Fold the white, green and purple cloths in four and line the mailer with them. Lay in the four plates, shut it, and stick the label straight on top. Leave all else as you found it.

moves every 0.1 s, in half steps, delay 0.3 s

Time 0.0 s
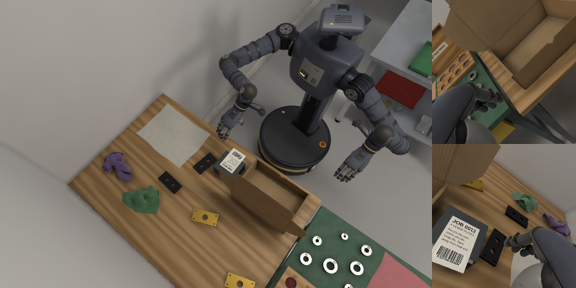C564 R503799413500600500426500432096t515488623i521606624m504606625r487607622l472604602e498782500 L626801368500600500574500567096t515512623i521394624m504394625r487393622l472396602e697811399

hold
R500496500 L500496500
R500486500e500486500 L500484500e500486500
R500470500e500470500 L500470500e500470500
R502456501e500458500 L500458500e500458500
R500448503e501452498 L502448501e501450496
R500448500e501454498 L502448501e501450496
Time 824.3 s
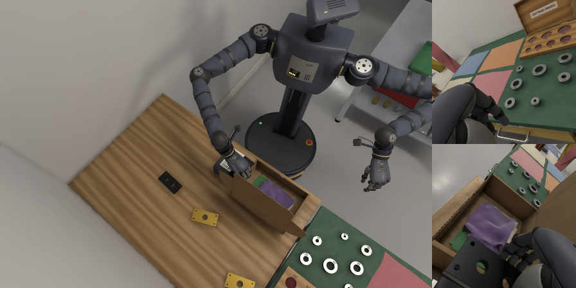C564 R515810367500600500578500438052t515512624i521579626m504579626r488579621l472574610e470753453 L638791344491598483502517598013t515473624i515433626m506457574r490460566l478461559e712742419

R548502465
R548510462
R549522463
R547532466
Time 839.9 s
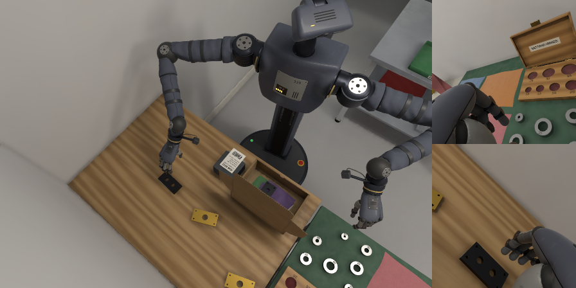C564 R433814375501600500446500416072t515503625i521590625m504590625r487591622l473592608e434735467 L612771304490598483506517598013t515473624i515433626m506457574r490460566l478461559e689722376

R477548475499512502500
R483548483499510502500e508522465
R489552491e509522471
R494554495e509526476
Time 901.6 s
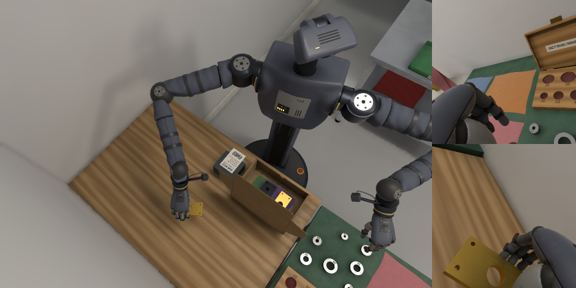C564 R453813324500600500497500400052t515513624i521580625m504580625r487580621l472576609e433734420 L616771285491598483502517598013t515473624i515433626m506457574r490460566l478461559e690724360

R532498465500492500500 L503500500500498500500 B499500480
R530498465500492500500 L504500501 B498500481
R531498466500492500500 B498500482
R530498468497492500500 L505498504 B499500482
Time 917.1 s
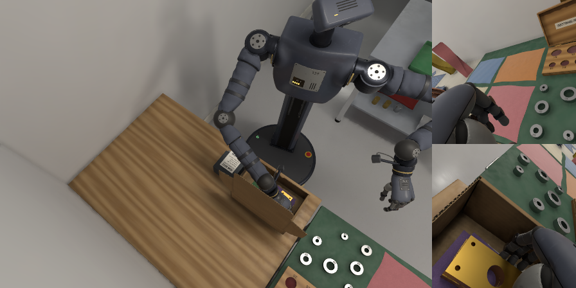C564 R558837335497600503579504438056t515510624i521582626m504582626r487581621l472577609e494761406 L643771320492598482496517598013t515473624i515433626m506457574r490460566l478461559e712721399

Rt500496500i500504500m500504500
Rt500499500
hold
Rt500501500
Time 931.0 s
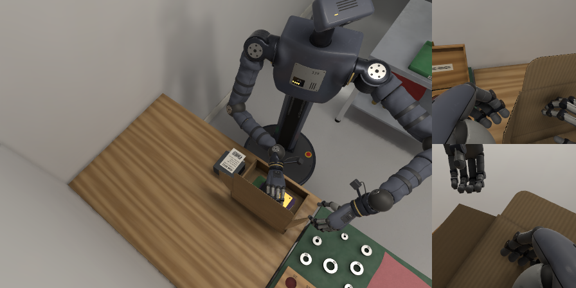C564 R549797326491558419495418443067t515506625i521588626m504587626r488588621l473589609e507798445 L579770311452580535559500581044t515483624i521424625m504424625r487422622l473421609e681734361

L460442501483502483500i500499500
L455444504484502481500
L451450506486502483500
L450460510484502484500
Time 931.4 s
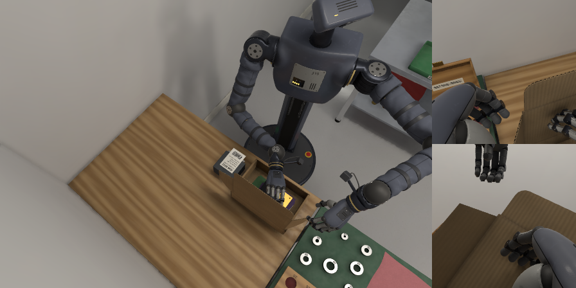C564 R549797326491558419495418443067t515506625i521588626m504587626r488588621l473589609e507799445 L573758309464590525559501581045t515483624i521423625m504423625r487422622l473421609e674726356

L451472511486502486500
L450482516488504487500
L447490523489504488500
L437494531489502488500
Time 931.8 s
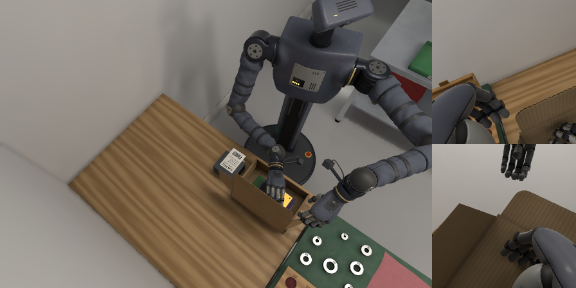C564 R548797326491558419495418443067t515506625i521588626m504587626r488588621l473589609e507799445 L563749310476596516561502580045t515483624i521423625m504423625r487422622l473421609e663719351

L432496534489502488500
L432498534489502491500e437476488
L440496531491502492500
L454498527494502495500
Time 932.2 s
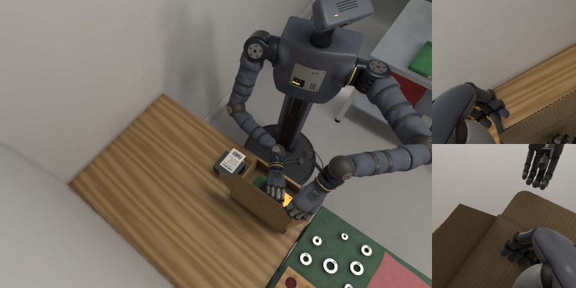C564 R549797326491558419495418443067t515506625i521588626m504587626r488588621l473589609e507799445 L550748316485598508563503578045t515483624i521423625m504423625r487422622l473421609e651715348

L476506516497502497500
L492516506
L500538503
L503554503500500500500
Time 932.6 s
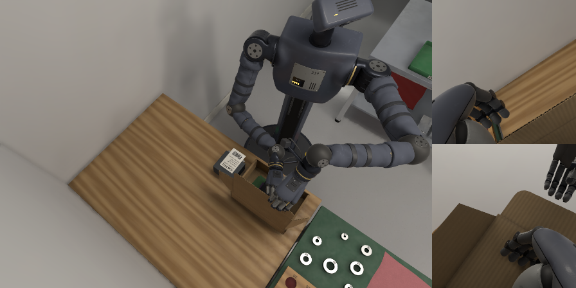C564 R548797326491558419495418443067t515506625i521588626m504587626r488588621l473589609e507799445 L540748321489599503564505577045t515483624i521423625m504423625r487422622l473421609e642712346

L503550503
L500532503
hold
L500502500
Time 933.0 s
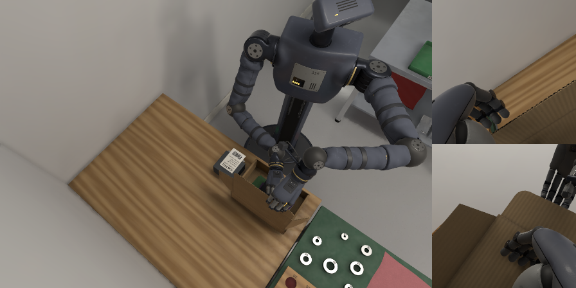C564 R549797326491558419495418443067t515506625i521588626m504587626r488588621l473589609e507799445 L541757322489599503564504577045t515483624i521423625m504423625r487422622l473421609e642717346

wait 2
L502502501
L505502504
L508502506
L509502508
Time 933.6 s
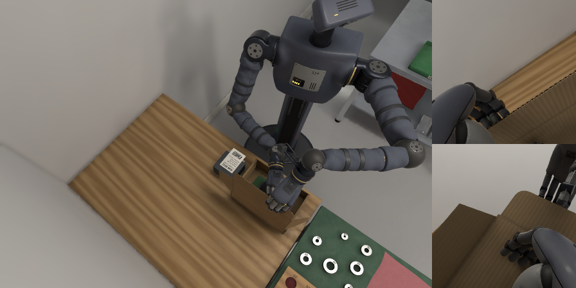C564 R549797326491558419495418443067t515506625i521588626m504587626r488588621l473589609e507799445 L541759322489599503564504577045t515483624i521423625m504423625r487422622l473421609e642718346

L509504508e512494502
L509502508
L509500508501500498500
L508500509503500497500
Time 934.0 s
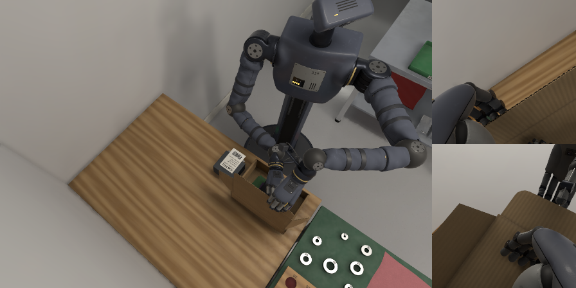C564 R549797326491558419495418443067t515506625i521588626m504587626r488588621l473589609e507799445 L542759323489599503564505577045t515483624i521423625m504423625r487422622l473421609e644718346

Rl500498501 L508500509
L509500508503500497500
Rl499499501 L509500508i500502500
Rl498501500 L508502509503498497500i500503500
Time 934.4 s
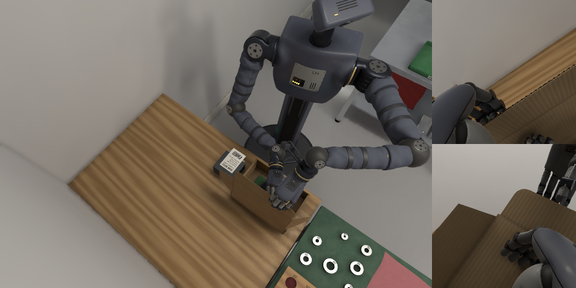C564 R549797326491557419495418443067t515506625i521588626m504587626r488587621l473589609e508799445 L544760325490599504564503577046t515483624i521422625m504422625r487422622l473421609e646717346

Rl498502499 L508502509504498498500m500503499
Rr499502501 L508504509504500498500i500504500
L508506509503500497500r500501500
Rl498502500 L508506509503500497500i500505500m500504499
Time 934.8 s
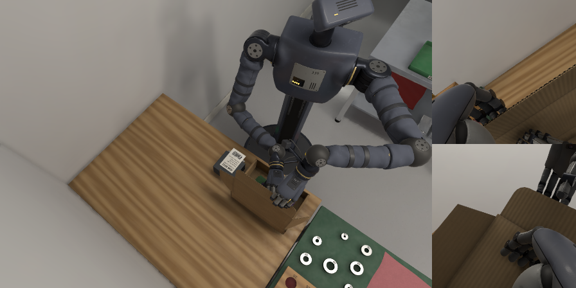C564 R549797326491557418495418443067t515506625i521588626m504587626r488587621l474588610e508799445 L545760327491599506563501577047t515483624i521421625m504421626r487422622l473421609e647717347

Rr498504500l497503499 L508506509504500495500r500502499
Rl497503499 L508508509
Rr498504500l496506498 L508510509503500497500m499505499
Rr499504500 L508510509505500497500i499506499
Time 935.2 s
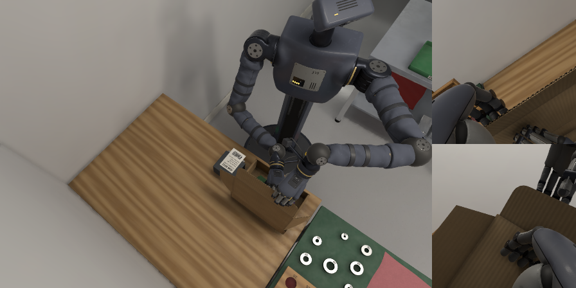C564 R549797327491557418495418443067t515506625i521588626m504587626r488586622l474587610e508799445 L547760329493599507563499577047t515483624i521422626m504421625r487422622l473421609e647717347

Rr499504500 L507510511r501501500
Rr499504500 L507512511504500495500m500506499
Rl496505499 L507512511504500495500
Rr499504500 L507512511i500505500m501506500
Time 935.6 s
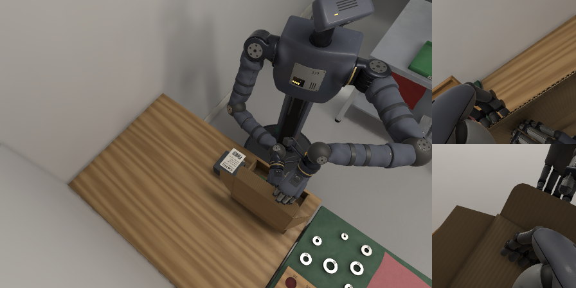C564 R549797327491557418495418443067t515506625i521588626m504587626r487587622l473589609e508799445 L548761330494599510563496577046t515483624i521423625m503422625r487423621l473421609e648717347

L508512509505500497500r499499501
L508514509
L505516510505500497500m500507499
L505516510505500497500m500507499
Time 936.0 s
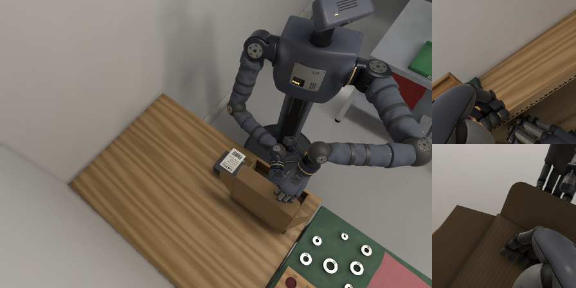C564 R549797327491557418495418443067t515506625i521588626m504587626r487588621l473589609e508799445 L549762332496599511563495577045t515483624i521424625m504422625r488423621l473421609e648717347

Rr500504500 L505516510507500495500i500502500
Rl496505498 L504516508i500500499
L504518508504500495500m500508498
L505518507505500497500i500497500
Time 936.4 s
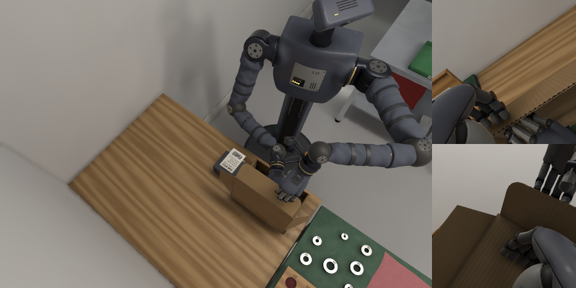C564 R549797327491557418495418443067t515506625i521588626m504587626r487588621l473589609e508799445 L551763333497599513563492577044t515483624i521427625m504422626r487422622l473421609e649718347

Rr500503501l495507497 L505518507505500497500i500497501m500508498
L503516505505500497500
Li500499500m500508499
Rl495507497 L500508503
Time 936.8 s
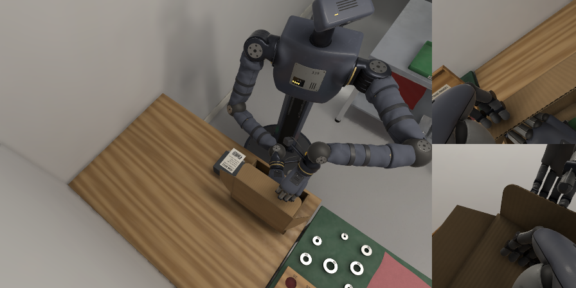C564 R549797327491557418495418443067t515506625i521588626m504587626r487588621l473589609e508799445 L551765334499599515563489577045t515483624i521425625m504423625r487422622l473421609e649719347

Rr500503500
Lm501504500
hold
Lm500502500
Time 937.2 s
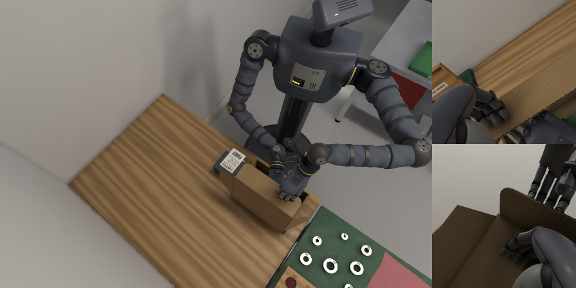C564 R549797326491557419495418443067t515506625i521588626m504587626r487588622l472590609e508799445 L552766335500599516563488577044t515483624i521424625m504426624r487422622l473421609e649719347

Rr500502499
Lm500501500
R496500499t500491500i500509500m500509500r500512499l497509496
R495504506t500488500i500512500m500512500r500516499l496515492 L500508503m500501501
